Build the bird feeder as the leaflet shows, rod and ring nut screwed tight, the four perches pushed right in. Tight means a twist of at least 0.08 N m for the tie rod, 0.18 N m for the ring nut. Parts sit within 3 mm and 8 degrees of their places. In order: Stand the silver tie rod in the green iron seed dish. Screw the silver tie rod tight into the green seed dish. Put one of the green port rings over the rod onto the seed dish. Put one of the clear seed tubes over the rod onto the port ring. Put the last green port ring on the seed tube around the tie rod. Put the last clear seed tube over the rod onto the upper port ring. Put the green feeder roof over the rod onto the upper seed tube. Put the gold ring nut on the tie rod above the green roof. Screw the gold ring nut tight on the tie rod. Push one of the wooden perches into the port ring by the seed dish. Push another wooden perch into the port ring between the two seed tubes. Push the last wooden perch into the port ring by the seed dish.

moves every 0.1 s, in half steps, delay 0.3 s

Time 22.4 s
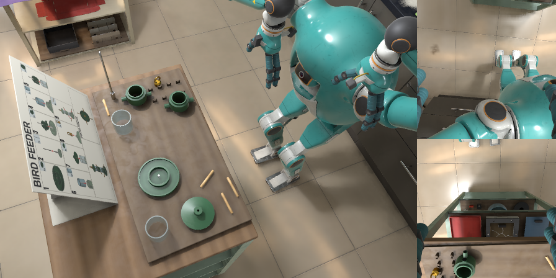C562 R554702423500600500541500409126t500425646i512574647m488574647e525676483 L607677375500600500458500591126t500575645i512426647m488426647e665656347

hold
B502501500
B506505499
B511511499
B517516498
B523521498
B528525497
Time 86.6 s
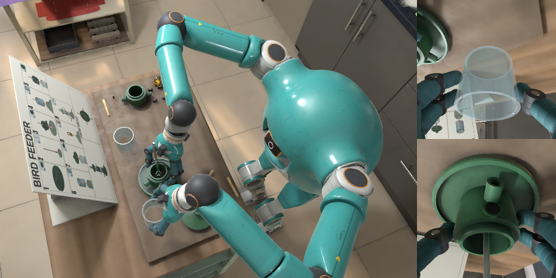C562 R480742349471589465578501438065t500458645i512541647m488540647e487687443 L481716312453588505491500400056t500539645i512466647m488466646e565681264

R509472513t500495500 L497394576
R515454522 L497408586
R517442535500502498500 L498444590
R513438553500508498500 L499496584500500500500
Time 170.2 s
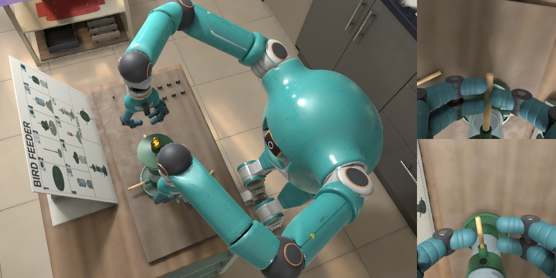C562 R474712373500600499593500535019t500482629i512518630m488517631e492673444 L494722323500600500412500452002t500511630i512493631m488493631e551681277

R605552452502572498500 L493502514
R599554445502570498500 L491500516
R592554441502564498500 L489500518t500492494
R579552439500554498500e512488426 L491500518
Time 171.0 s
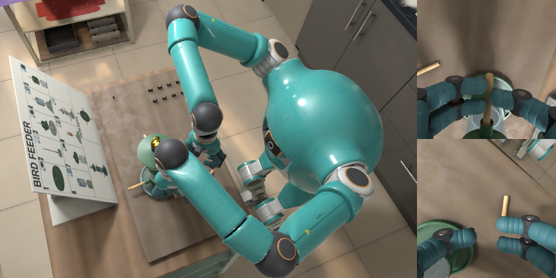C562 R515733353500600500585500448019t500482629i512518630m488517631e496667423 L491723328500600500413500451002t500511630i512493631m488493631e547681282

hold
hold
hold
hold
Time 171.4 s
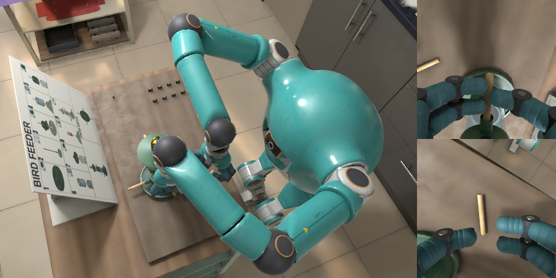C562 R520736350500600500581500442019t500482629i512518630m488517631e496667420 L491723329500600500413500451002t500511630i512493631m488493631e547681282

R499514504 Lt500494496i500505498m500505498
R498532511 L498498502t500498498i500502499m500502499
R497550513 Lt500501500i500499500m500499500
R496558511498500500500 Lt500502500i500498500m500498500
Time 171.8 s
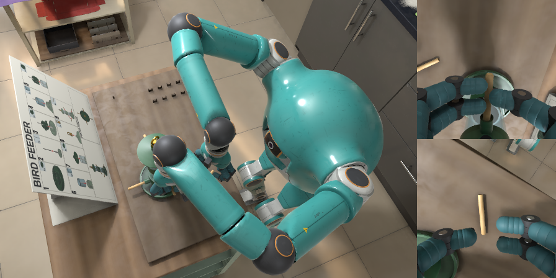C562 R520736350500600500582500442019t500482629i512518630m488517631e496668420 L491723329500600500413500451002t500511630i512493631m488493631e547681282

R497558507e489522498 Lt500504500i500496500m500496500
R498552502e493518493 L502498500t500508500i500491500m500490500
R500538500e494514493 L502484498i500490500m500490500
R500524500t500503500i500496500m500496500 L500468492
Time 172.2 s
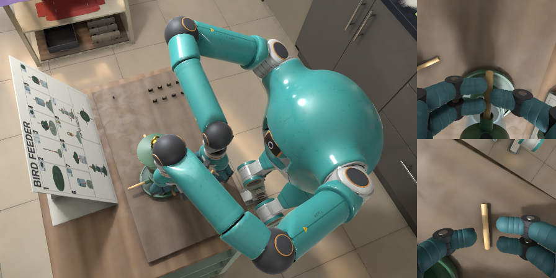C562 R519747352500600500582500442019t500482629i512518630m488517631e493673421 L490723330500600500413500451004t500513630i512492631m488491631e546681282

Rt500504500i500495500m500495500 L500452478
L500440461e520464498
Rt500503500i500496500m500495500 L500436441e531456492
Rt500503501i500496501m500496501 L500440429e535452491
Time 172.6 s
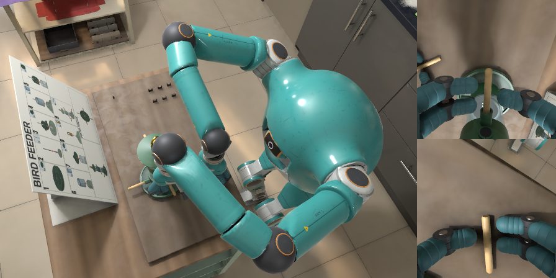C562 R519754352500600499582499442015t500483629i512516630m488516630e493675419 L491718328500600500413500451021t500520630i512482631m488482631e547678283

Rt500503501i500496501m500496501 L501456434e529466490
Rt500503500i500496500m500495500 L500470449
Rt500501500i500495500m500495500 L498486472
Ri500499500m500499500
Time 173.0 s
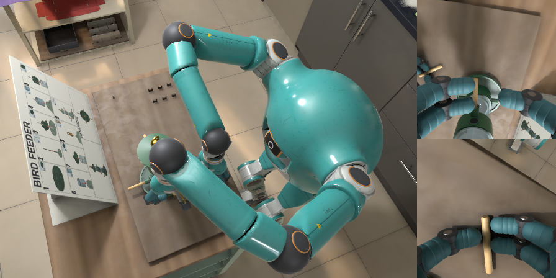C562 R519754352500600499582499442006t500487629i512511630m488510630e493674419 L491705316500600501413500451022t500520630i512481631m488481631e554670281

Rt500503498i500498499m500498499
R498506502t500506496i500496497m500496497
Rt500507496i500495497m500495497
R498504502t500506497i500495498
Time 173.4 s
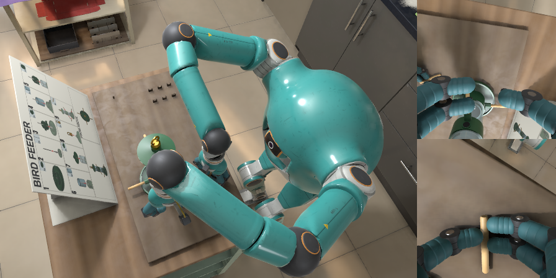C562 R519754352500600499582499442003t500488629i512509631m488508631e493674419 L491703310500600501413500451022t500520630i512481631m488481631e555669280

R498498502t500503499i500498499m500498499
R498490502t500502500i500498500m500498500
R500472500
R500458500
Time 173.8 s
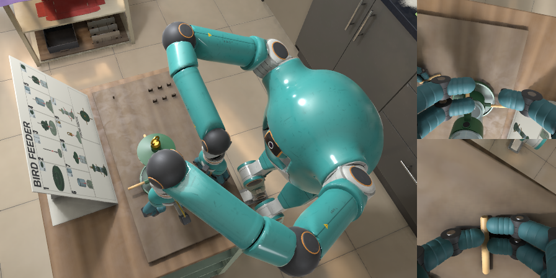C562 R519754352500600499582499442002t500489628i512508630m488508630e493674419 L491703311500600500413500451022t500520630i512481631m488481631e555669280

R500454500t500504498i500497499m500496499
R500458500t500505497m500496498
R500474500i500496498m500495498
Rt500506496m500495497
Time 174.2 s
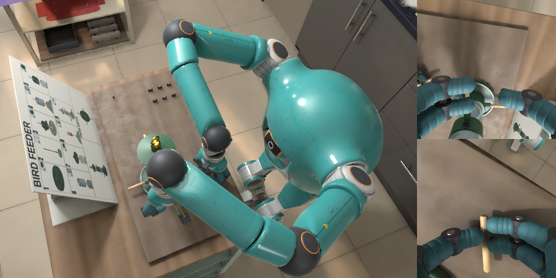C562 R519747352500600499582500442002t500489629i512508630m488508631e494671421 L491703311500600500413500451022t500520630i512481631m488481631e555669280

Rt500507496i500495498
Rm500494497
R498500502502502502500
R492502510509518506500t500508495i500494497m500493496
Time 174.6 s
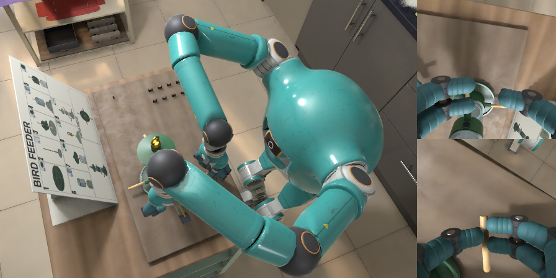C562 R519743352500600499582500442002t500489629i512508630m488507631e494670422 L491703311500600500413500451022t500520630i512481631m488481631e555669280

R481504518519536512500t500509494i500493496e516478480
R466508525526552519500t500510494m500492495e524474467
R456512525529558525500
R457516519525546521500
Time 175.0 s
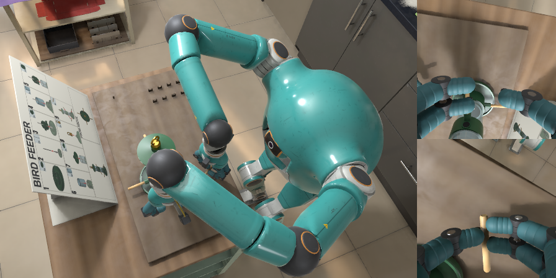C562 R518743354497600504576505435001t500489630i512508631m488507631e496668420 L491703311500600500413500451022t500520630i512481631m488481631e555669280

R463518510515530515500
R478512504508514509500 L500500500
hold
hold
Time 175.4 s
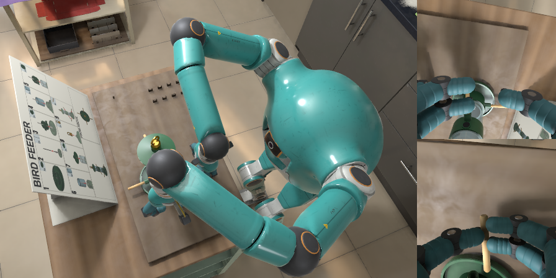C562 R510745359488596524549527417001t500489630i512508631m488507631e499666414 L491703311500600500413500451022t500520630i512481631m488481631e555669280

R500500500
hold
R496500501
R494502501
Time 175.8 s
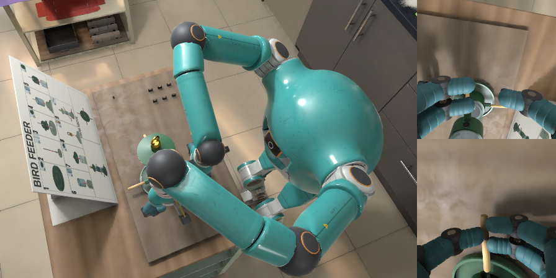C562 R507747359486595528542531415001t500489630i512508631m488507631e499667412 L491703311500600500413500451022t500520630i512481631m488481631e555669280

R492502502498502498500
R492502502
R490500500t500509495i500494497m500493496
R489500496
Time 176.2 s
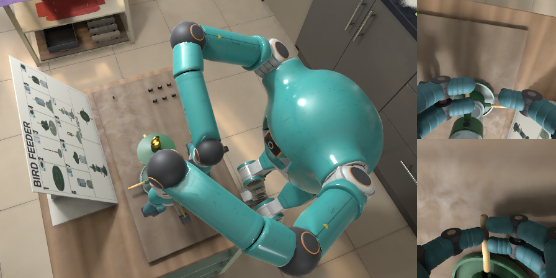C562 R506747359487595527542531415001t500489630i512508631m488507631e498667413 L491703311500600500413500451022t500520630i512481631m488481631e555669280

R487500495
R484500493
R482500491t500508494
R482500491
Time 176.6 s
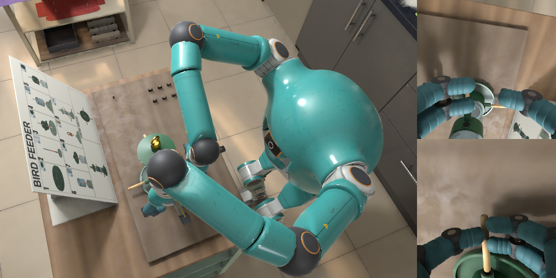C562 R503747359487595527542530414001t500489630i512508631m488508631e498668413 L491703311500600500413500451022t500520630i512481631m488481631e555669280

R484500493
R489500494
R493500497
hold
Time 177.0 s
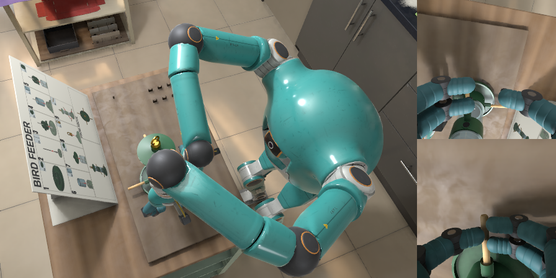C562 R500747357487595527542530414001t500489630i512508631m488508631e497669412 L491703311500600500413500451022t500520630i512481631m488481631e555669280

hold
Rt500506496i500495498m500494497
R495498497t500502499i500498499m500498499e505494495
Rt500499500i500501500m500501500
R498498498t500498500i500502500m500502500
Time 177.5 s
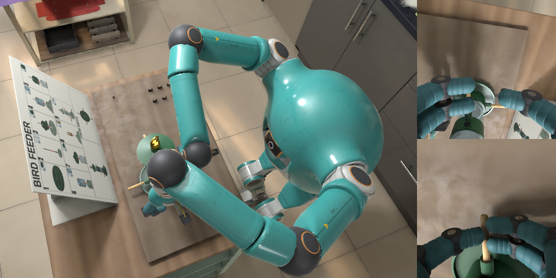C562 R499747357487595527542530414001t500489630i512508631m488508631e497670412 L491703311500600500413500451022t500520630i512481631m488481631e555669280

Rt500496500i500504500m500504500
R500498500t500493500i500508500m500509500
R504486499t500492500i500510500m500510500
R506472501500496498500t500495499
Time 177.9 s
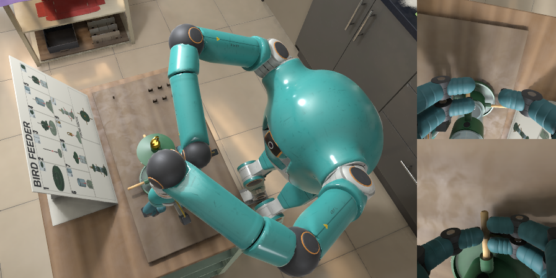C562 R499747357487595527542530414005t500487630i512510631m488509631e498669412 L491703311500600500413500451022t500520630i512481631m488481631e555669280

R509456514495488497500m500504499
R511450536491478494500
R504450569484466491500e492478612
R492456593480456490500e492490651
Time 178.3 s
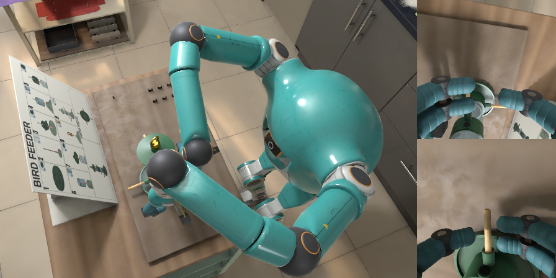C562 R500741358487596525546528416021t500480629i512519631m488519631e498666415 L491703310500600501413500451022t500520630i512481631m488481631e555669280

R477466609478452490500e498512672
R462474614478452490500e510534678
R452478614478452492500e527546672
R447478613479454496500e545550660
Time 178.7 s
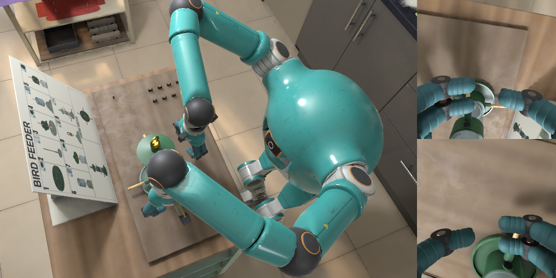C562 R499733372488599510567516428022t500480629i512520631m488519630e497663435 L491703311500600501413500451022t500520630i512481631m488481631e555669280

R447480611480456500500e558552643
R445480609480456502500e565550621
R446482605482462504500
R450484596486470503500
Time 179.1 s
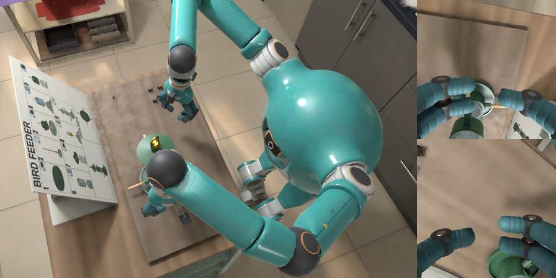C562 R488727399493599488590501457022t500480629i512520631m488519630e505675480 L491703311500600501413500451022t500520630i512481631m488481631e555669280

R460486575490480502500
R470490553494488501500
R483496528
hold
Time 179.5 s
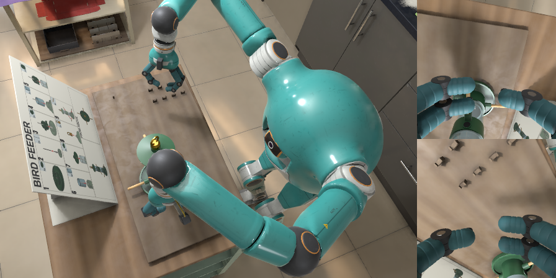C562 R477724419495597475598499478022t500480629i512520631m488519630e517683496 L491703311500600500413500451022t500520630i512481631m488481631e555669280

R500500500502500502500
hold
hold
hold
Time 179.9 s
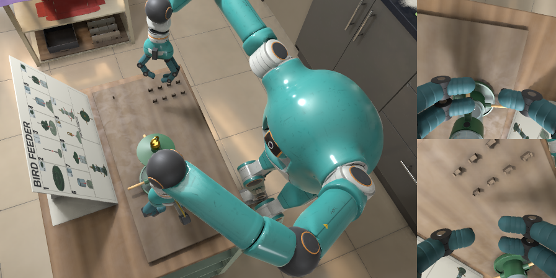C562 R475723423495597474598499481022t500480629i512520631m488519630e519684498 L491703311500600500413500451022t500520630i512481631m488481631e555669280

hold
hold
hold
hold
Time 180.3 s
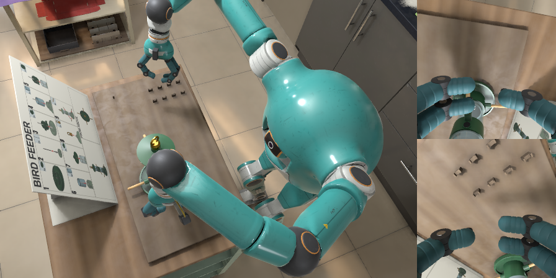C562 R475723423495597475598500481022t500480629i512520631m488519630e519684498 L491703311500600500413500451022t500520630i512481631m488481631e555669280

hold
hold
hold
hold
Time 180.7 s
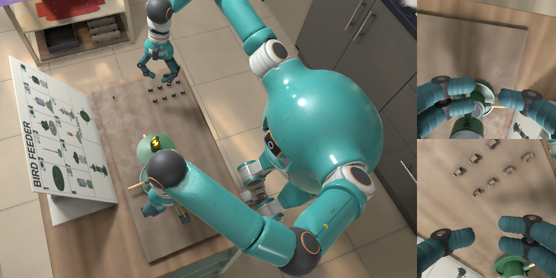C562 R475723422495597475598500481022t500480629i512520631m488519630e519684498 L491703311500600500413500451022t500520630i512481631m488481631e555669280

done
